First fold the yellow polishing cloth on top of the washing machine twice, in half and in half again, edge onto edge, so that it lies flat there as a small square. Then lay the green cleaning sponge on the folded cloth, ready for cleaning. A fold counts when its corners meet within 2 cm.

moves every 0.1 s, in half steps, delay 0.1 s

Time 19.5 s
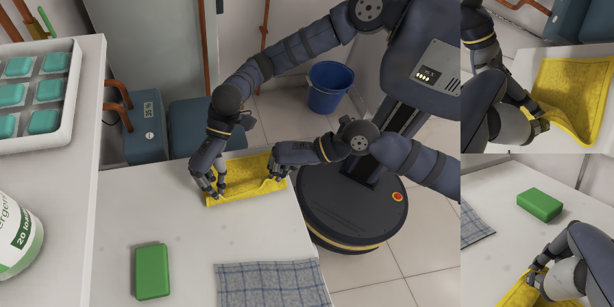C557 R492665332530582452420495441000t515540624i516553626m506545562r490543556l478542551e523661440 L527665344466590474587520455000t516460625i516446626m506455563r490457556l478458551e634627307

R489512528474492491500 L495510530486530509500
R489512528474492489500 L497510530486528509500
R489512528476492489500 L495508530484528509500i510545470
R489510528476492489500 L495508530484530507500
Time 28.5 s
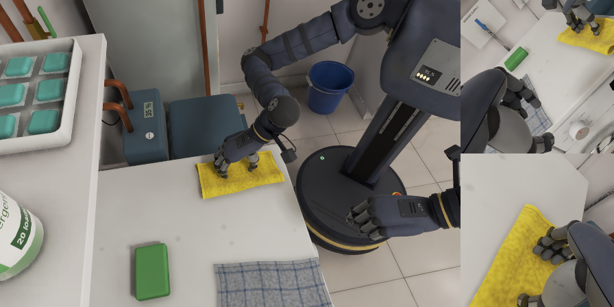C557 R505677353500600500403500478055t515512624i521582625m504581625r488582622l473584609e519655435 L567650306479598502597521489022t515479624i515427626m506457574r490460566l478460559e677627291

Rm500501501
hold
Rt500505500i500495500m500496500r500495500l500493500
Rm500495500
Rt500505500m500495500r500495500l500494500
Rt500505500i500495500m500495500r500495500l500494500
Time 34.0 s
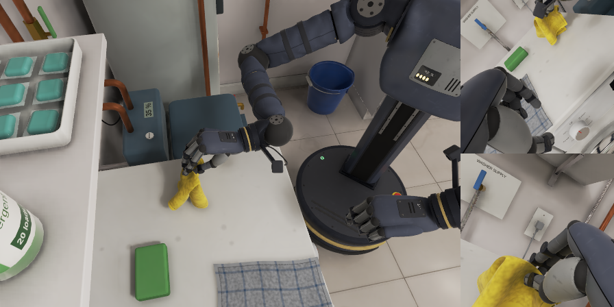C557 R476654340433569474429429495002t517537624i522556627m504552628r488547621l473549609e517651434 L567650306479598502597521489022t515479624i515427626m506457574r490460566l478460559e677627291

hold
hold
hold
hold
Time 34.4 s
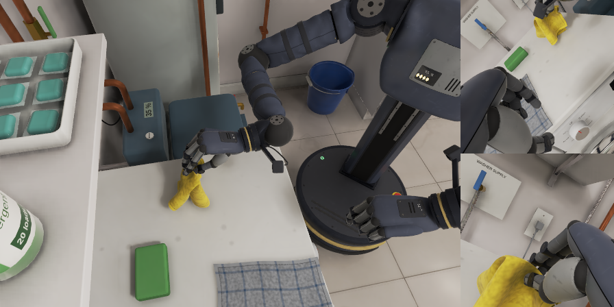C557 R477654340433569474429429495002t517537624i522556627m504552628r488547621l473549609e517651434 L567650306479598502597521489022t515479624i515427626m506457574r490460566l478460559e677627291

hold
hold
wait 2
R520506505
R540514510502500502500
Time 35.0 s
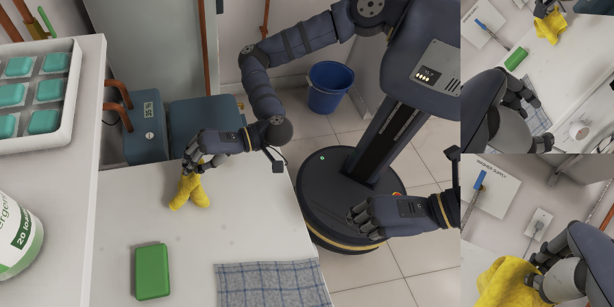C557 R478655341433569474429429495002t517537624i522556627m504552628r488547621l473549609e517652434 L567650306479598502597521489022t515479624i515427626m506457574r490460566l478460559e677627291

R552520510504500502500
R556522510504500502500
R558526512504500502500
R556526512e510514498
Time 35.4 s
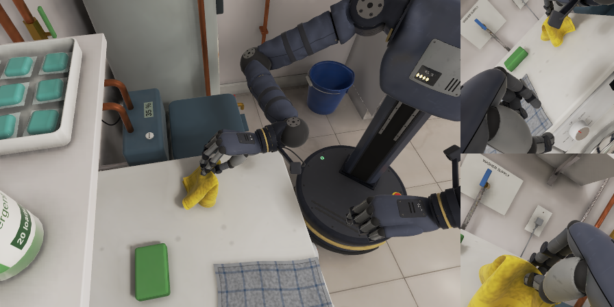C557 R491660344432569476431428493002t517538624i522556627m504552628r488547621l473549609e519656435 L567650306479598502597521489022t515479624i515427626m506457574r490460566l478460559e677627291

R550526510502500500500
R542520508502500500500
R526514505
hold
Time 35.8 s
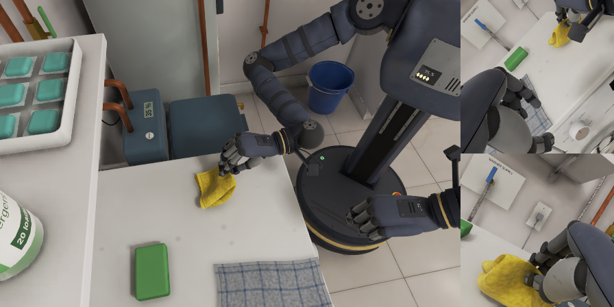C557 R499664345432569476431428492002t517538624i522556627m504552628r488547621l473549609e521658435 L567650306479598502597521489022t515479624i515427626m506457574r490460566l478460559e677627291

hold
R500498500
hold
L500500500
hold
R512504503
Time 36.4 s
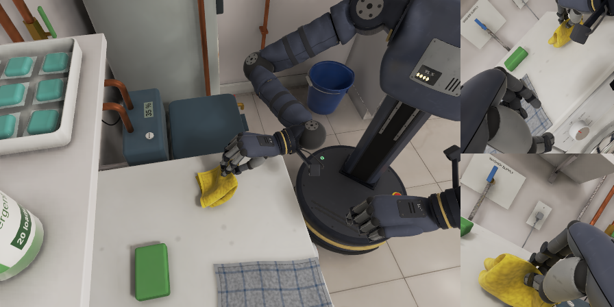C557 R499664345432569476431428492002t517538624i522556627m504552628r488547621l473549609e521658435 L567650306479598502597521489022t515479624i515427626m506457574r490460566l478460559e677627291

R532514507
R550520510504502498500
R560520513508500494500
R564520513510500492500
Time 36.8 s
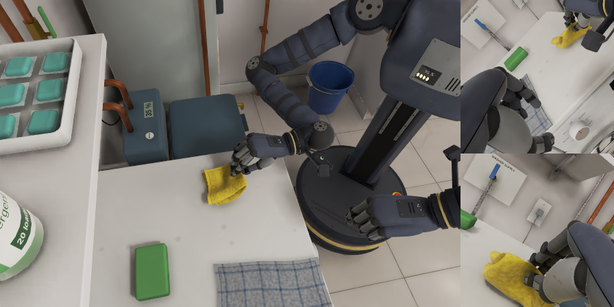C557 R510668348434572479429431489002t517537624i522556627m504552628r488547621l473549609e524662433 L567650306479598502597521489022t515479624i515427626m506457574r490460566l478460559e677627291

R564518513510500490500e533540483
R560516511510500490500e537544486
R554512510510500492500e531534485
R544508508508500494500e529528487
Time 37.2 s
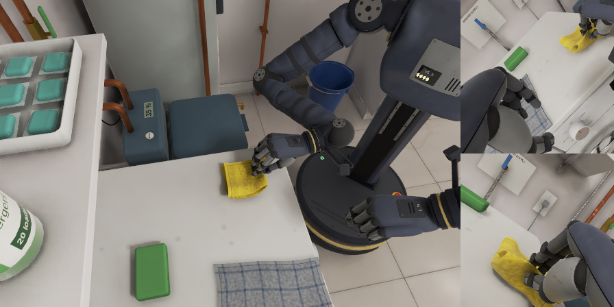C557 R521671350438577484425436484002t517537624i522556627m504551628r488547621l473549609e530670430 L567650306479598502597521489022t515479624i515427626m506457574r490460566l478460559e677627291

R534506507506500494500e534534491
R522504505504500496500e530530497
Re516514499
hold
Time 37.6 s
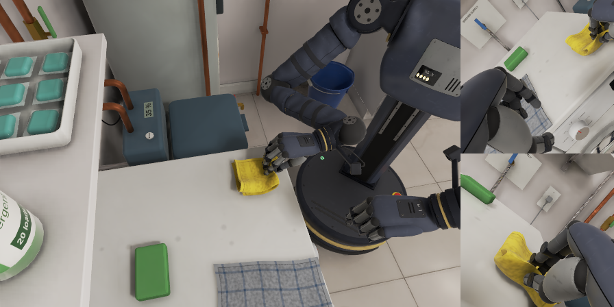C557 R526672351440579486423438482002t517537624i522556627m504551628r488547621l473549609e536675429 L567650306479598502597521489022t515479624i515427626m506457574r490460566l478460559e677627291

hold
hold
Ri496470486m500509500r501509500l499507500
Rl498509501
Ri496470486m500509500r501509500l498511502
